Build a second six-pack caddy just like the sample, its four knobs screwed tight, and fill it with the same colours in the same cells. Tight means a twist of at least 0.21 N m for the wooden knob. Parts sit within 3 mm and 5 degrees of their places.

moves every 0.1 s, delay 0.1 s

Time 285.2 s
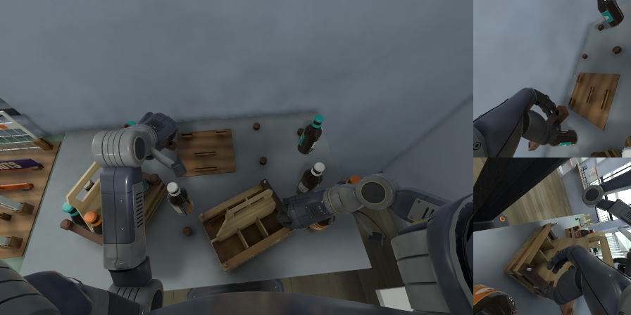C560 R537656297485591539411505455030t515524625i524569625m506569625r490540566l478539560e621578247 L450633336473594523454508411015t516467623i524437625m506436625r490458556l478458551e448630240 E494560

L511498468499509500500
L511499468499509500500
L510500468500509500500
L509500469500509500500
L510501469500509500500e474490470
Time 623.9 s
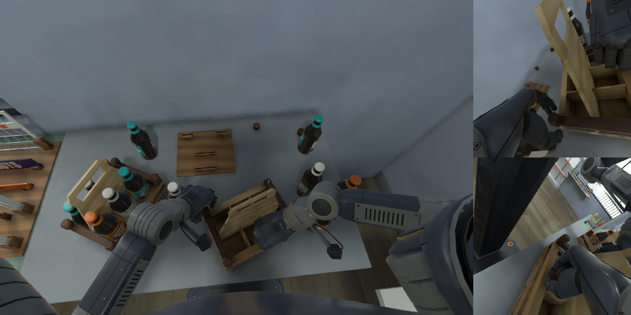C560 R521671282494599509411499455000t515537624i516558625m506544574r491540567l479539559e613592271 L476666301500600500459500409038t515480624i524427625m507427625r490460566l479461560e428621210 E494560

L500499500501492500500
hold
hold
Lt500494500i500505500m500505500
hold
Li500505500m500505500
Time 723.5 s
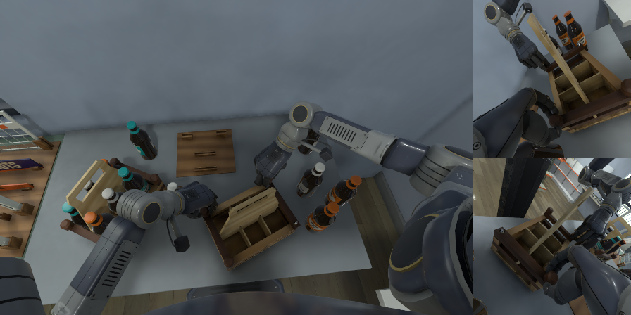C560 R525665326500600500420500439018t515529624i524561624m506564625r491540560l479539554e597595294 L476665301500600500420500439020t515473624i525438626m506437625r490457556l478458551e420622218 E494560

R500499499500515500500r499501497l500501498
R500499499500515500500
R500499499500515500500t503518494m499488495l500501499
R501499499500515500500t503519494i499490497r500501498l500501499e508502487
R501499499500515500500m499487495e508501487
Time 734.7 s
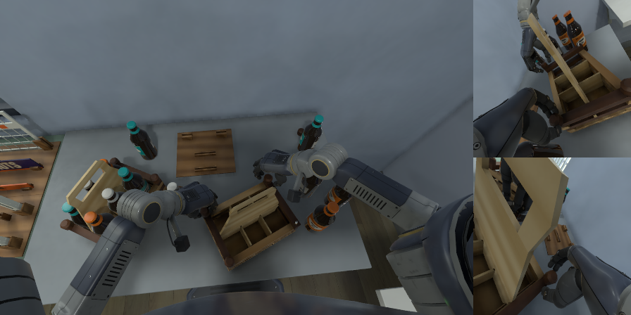C560 R524665326499600500416499554039t515520624i523574625m506574625r490541563l478540556e605605262 L476665301500600500420500439020t515472625i525437626m506437625r490457556l478458551e420623218 E494560

R501501498500470498500r500500502e510476537
R502500501500459499500e504475543
R501499501500456500500r500500502l500500502e494484541
R499499499500454501500r500499501e487491539
R499499499500454501500r500499501e481493540
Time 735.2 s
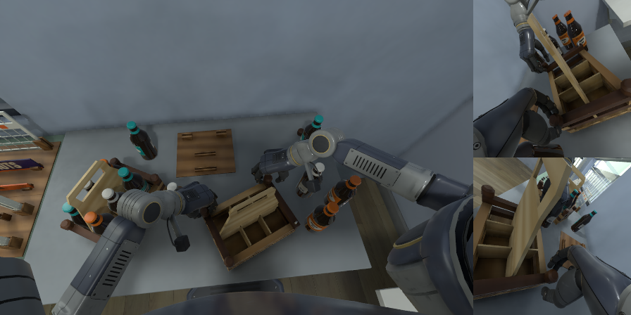C560 R525666326501600500400501493038t515520624i523574625m507573625r490541565l478540559e605595283 L476665301500600500420500439020t515472625i525438626m506438625r490457556l478458551e420623218 E494560

R499498499500454501500l501499501e477491541
R499499499500454501500e473490541
R500500499500454500500e469489539
R500499499500454500500e467488536
R500499499500465500500e473491526
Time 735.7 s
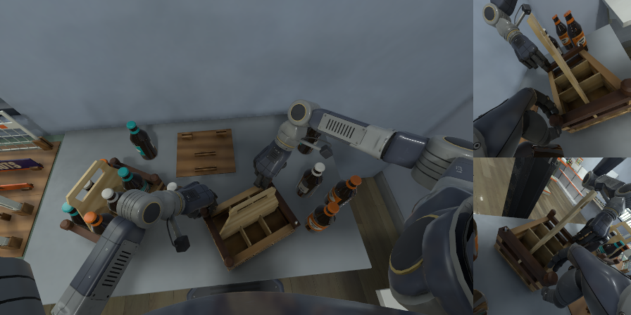C560 R525665326499600500442500419038t515520624i523574625m507573625r490540566l479539560e590590304 L476665301500600500420500439020t515472625i525438626m506438625r490457556l478458551e420622218 E494560

R499500499500484500500
hold
hold
R501499498
hold
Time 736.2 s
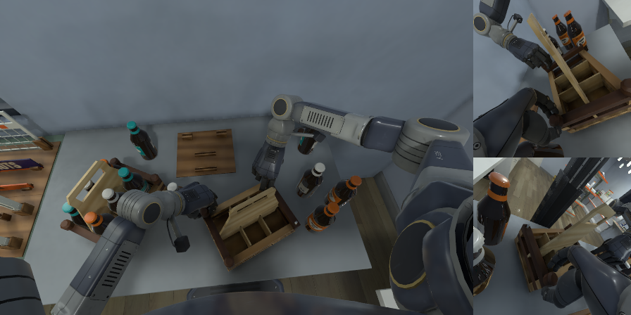C560 R525665326499600500462499408038t515520624i523574625m507573625r490540566l479539560e587589307 L476665301500600500420500439020t515472625i525438626m506438625r490457556l478458551e420622218 E494560

Rt500504500i500495500m500495500
hold
Ri500495500m500495500
Rt500503500i500495500m500495500
Ri500495500m500495500
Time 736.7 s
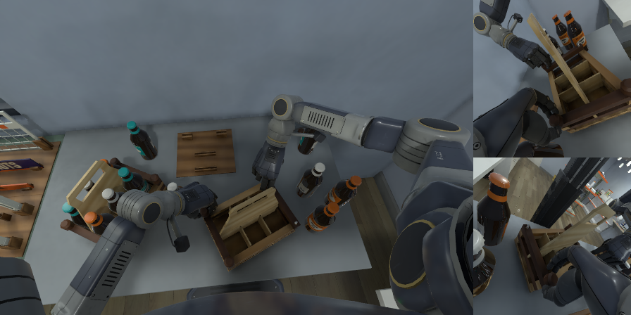C560 R525665326499600500462499408029t515524624i523568625m507568625r490540566l479539560e587589307 L476665301500600500420500439020t515473625i525438626m506438625r490457556l478458551e420622218 E494560

Rt500503500i500495500m500495500
Rt500503500i500495500m500495500
Rt500499500i500495500m499500500
R500500499501503500500i500495500m500501499
R500500499501509500500i500495500
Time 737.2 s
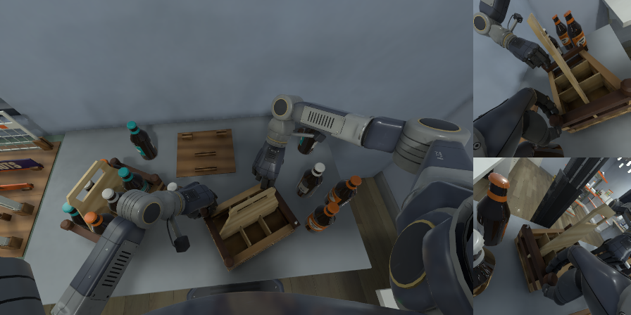C560 R525665326499600500461500408022t515525624i523560626m506564626r490540566l479539560e587589306 L476665301500600500420500439020t515472625i525438626m506438625r490457556l478458551e420622218 E494560

R500499500500514500500t500505499i500498499m500496499
R500499500500515500500t501514497i499494497m500492498r500500497l500500498
R499500500500515500500t502520494i498491496m499489496l500500497
R500499499500515500500t502517495i498492497r500500497l501500497e511502491
R500499499500515500500t502519494i498492497m499489495r500500497l501501497e511501490
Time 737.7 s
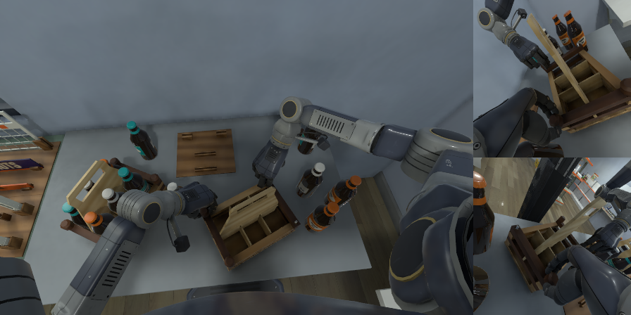C560 R525665326499600500441500419017t515528623i524558625m506563625r490540564l479539558e592591302 L476665301500600500420500439020t515473625i525438626m506438625r490457556l478458551e420622218 E494560

R500499499500515500500t502521493i498491496m500488495r500500497e510503488
R500499499501516500500t502522493i498489496m500487495r500500497l500500498e510503487
R500500499501516500500t502523492r500500497l500500498e510503487
R501499499500515500500t503525492m499485494l500500498
R501499499500515500500t504527490i498487495m499483493r500501497l500501498
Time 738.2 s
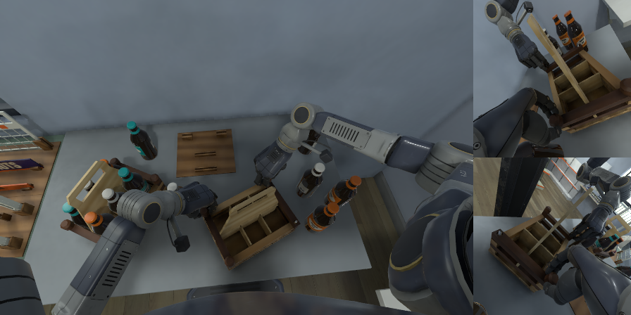C560 R525666326499600501420500440016t515529623i523557625m506564625r490540560l479539554e598593295 L476665301500600500420500439020t515473625i525438626m506438625r490457556l478458551e420622218 E494560

R501500499500515500500t504528489i498486494m499482492l500501498 Lt502487497
R501500500500515500500t504530488i497484494m499479491
R501500500500515499500i497487495r499501499l500501499 Lt502488497m500503499
R500500500501515499500e508501489 Lt502487496i498511496m500504498
R501500500501516500500t503529488m502478490r500502499l500501499e508500488 Lt502485496i497512496m500505498
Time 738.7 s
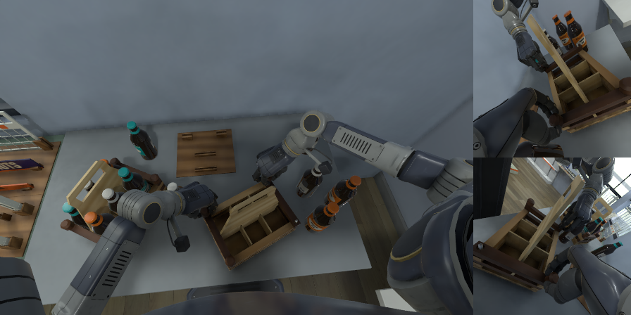C560 R524666326500600500405500467012t516532623i523554624m503564626r490541557l478541551e603595287 L476665301500600500420500439020t515472625i525437626m506437625r490457556l478458551e420623218 E494560

R502500500500516500500 Lt502484495i497513495m500506497
R502500500500515499500
R501500500500515499500 Lt502485496
R501500500501515499500t501528488m502478489
R502500500501516499500
